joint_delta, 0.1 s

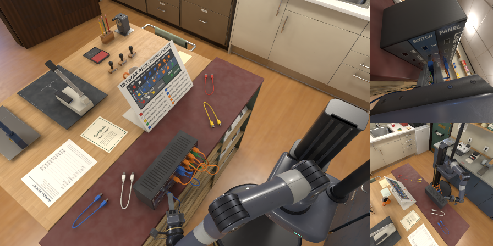R joints 30 79 65 104 -99 56, 355 -413 944, -72 -69 -1, 0 0 100, 13. Torso joints 583. Base. Camera 619 -158 2005, -47 -33 -82, -58 82 0

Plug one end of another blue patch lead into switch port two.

R500500500500500500487 B500500500
